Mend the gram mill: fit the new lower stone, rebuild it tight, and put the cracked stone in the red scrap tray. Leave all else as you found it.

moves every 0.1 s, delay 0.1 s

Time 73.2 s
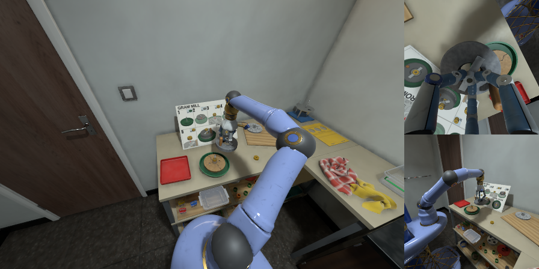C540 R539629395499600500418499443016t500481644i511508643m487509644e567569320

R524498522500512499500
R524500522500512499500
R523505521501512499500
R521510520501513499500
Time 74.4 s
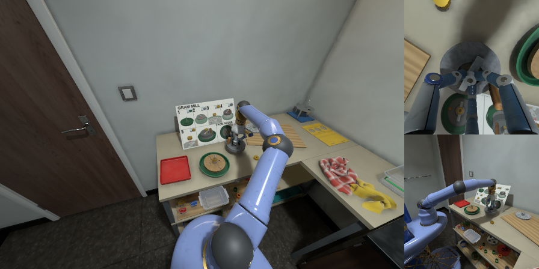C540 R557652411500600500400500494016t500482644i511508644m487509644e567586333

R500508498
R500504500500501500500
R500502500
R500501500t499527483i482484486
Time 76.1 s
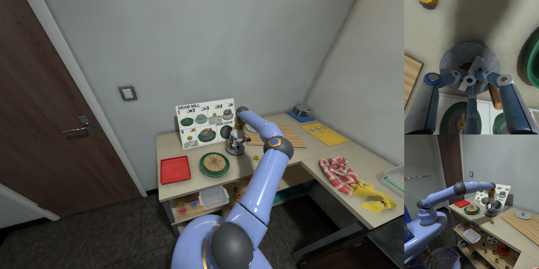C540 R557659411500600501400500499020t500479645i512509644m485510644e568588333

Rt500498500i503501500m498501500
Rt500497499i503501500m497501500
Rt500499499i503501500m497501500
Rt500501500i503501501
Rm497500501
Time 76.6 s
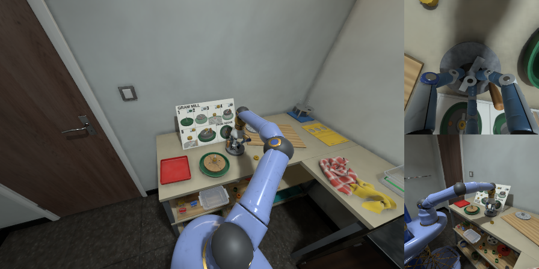C540 R557659411500600501400500499024t500477644i514510644m484511644e568588333

hold
Ri503501501
hold
Rm498501501
hold
R500496500
R499488500500501500500
R499478500500502500500t500499500i504502501m498501501
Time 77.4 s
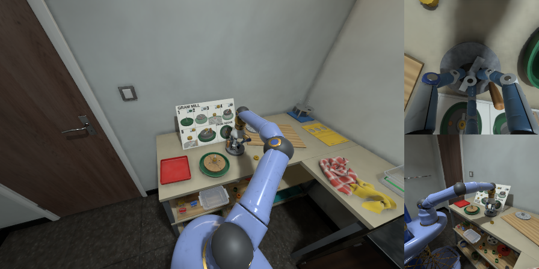C540 R558658411500600501400500499026t500478645i517511644m482512644e568588333

R500471500500503500500t500497501i505502501m497501501
R498465498500503500500t500496502i505502502m497501502
R494462494500503500500m497501501
R487467487500504500500t500498501i502501501m498501501
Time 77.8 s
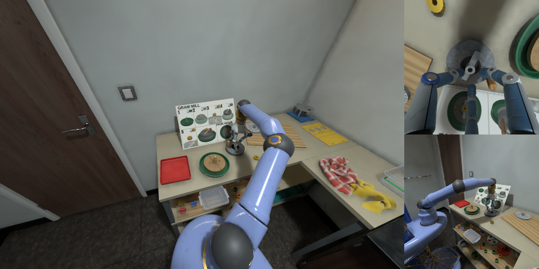C540 R557647411500600501400500503033t500475646i521512645m479513646e566583332

R478479479499504500500
R471490473499504500500t500499500
R468497470500504500500m499500500
R468499469500504501500
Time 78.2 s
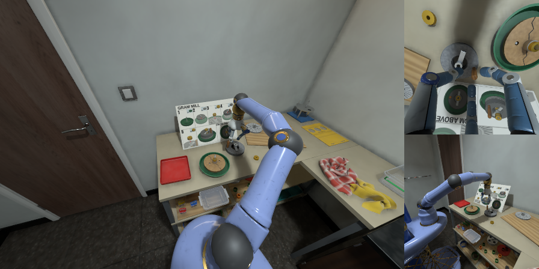C540 R548637403501600501400501509037t500474647i523513646m477513646e566574325

R468499470499504501500
R468500471499504501500e494481485
R467501471499503501500
R468503470499503501500
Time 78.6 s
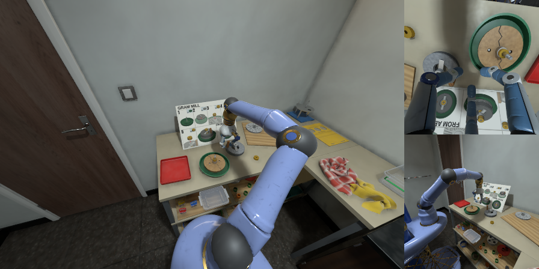C540 R534636389501600501401500515038t500473647i523513646m476513646e565564317

R468506470499504501500
R475514477499504501500
R485524487499503501500
R494528495499503501500
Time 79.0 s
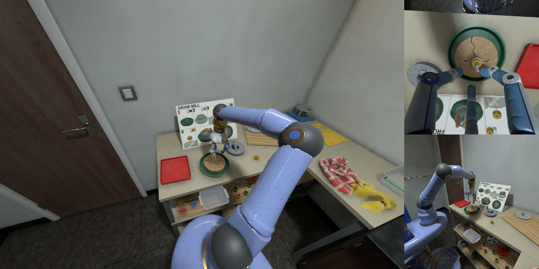C540 R521639378501600501402500521038t500473647i523513646m476513646e563559313

R498524498
R499518499500501500500
R500514499
R500510500
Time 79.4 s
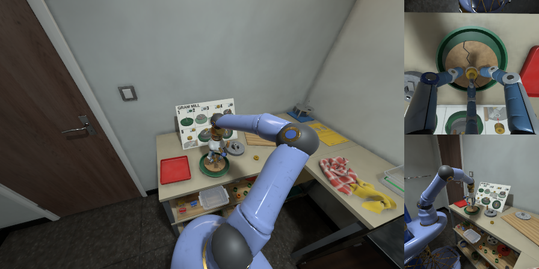C540 R519649376500600500403500523038t500473647i523513646m476513646e563561316

R500507500
R500505500
hold
hold
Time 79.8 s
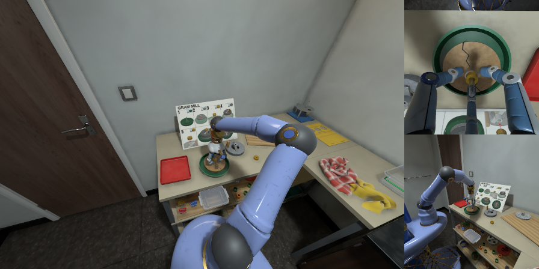C540 R519654376500600500403500524038t500473647i523513646m476513646e563563317

hold
Rt500505500i496497500m504498500
Rt500511500i491495500m509495500
Rt500512500i490494500m510494500
Rt500502499i498499499m502499499
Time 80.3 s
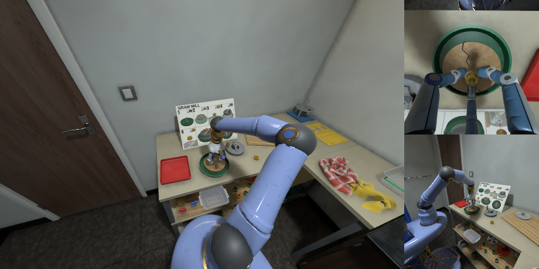C540 R519654376500600500403500524030t500478647i520511647m480512647e563563317

Rt500504498i494497497m506497497
Rt500505497
Rt500506498i493496497m507496497
Rt500506498i493496497m507496497
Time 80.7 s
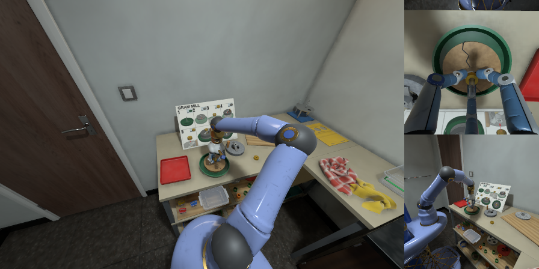C540 R519654376500600500403500524020t500482646i515509646m484509646e563563317

Rt500507497i492495496m508495496
Ri491494496m509494496
Rt500508496i490494495m510494495
R500499500
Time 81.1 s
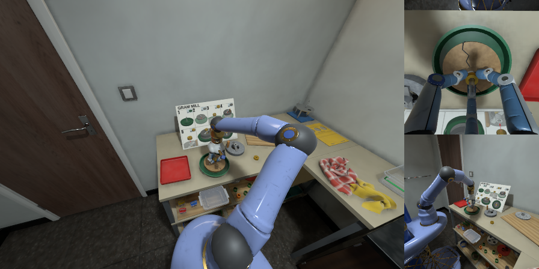C540 R519654376500600500403500524019t500483646i515509646m484509646e563563317

R500496500
R500494500
R500492500t500505498i494496497m506495497
R500490500
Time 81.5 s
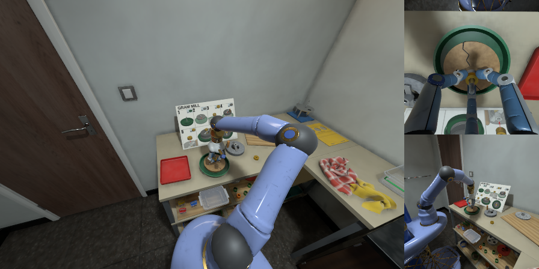C540 R519652376500600500403500524019t500483646i515509646m485509646e563562316

R500488500
R500488500
R500488500
R501488500
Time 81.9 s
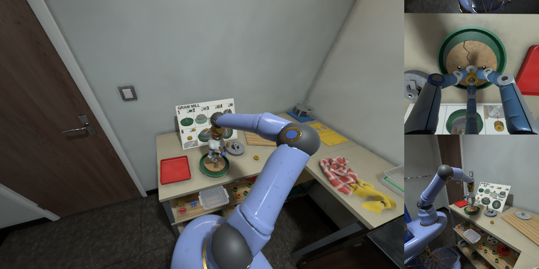C540 R519647376500600500403500524019t500483646i515508646m484509646e563561315

R501488500
R500488500
R499490500
R500491500
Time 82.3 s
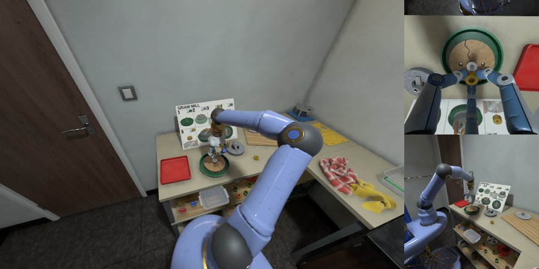C540 R519642376500600500403500524019t500483646i515508646m484509646e562559313

R500493501
R500496500
R500498500
hold
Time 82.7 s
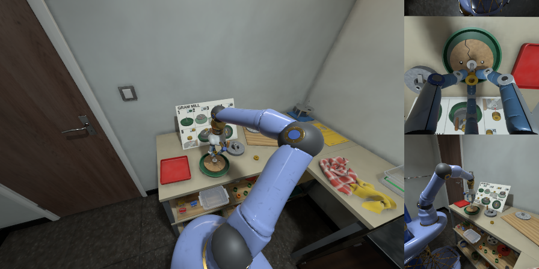C540 R519639376500600500403500524019t500483646i515508646m484509646e562558312

hold
hold
R508500500
R517500501
R526501502
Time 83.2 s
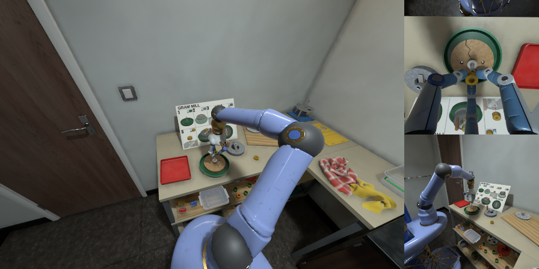C540 R520639376500600500403500524019t500483646i515508646m484509646e563558312

R532501503
R537501503
R540501503
R542501503
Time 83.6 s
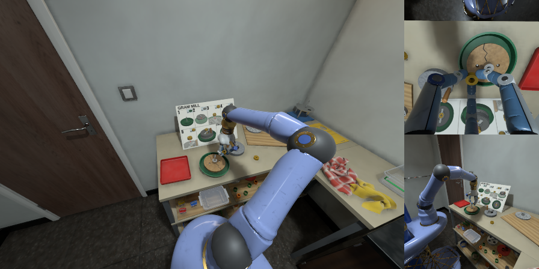C540 R532640377500600500403500524019t500483646i515508646m484509646e568560308

R542503503
R541508503m505495497
R538514504t500506497i494495497m506494497
R530525503t500507497i493495497
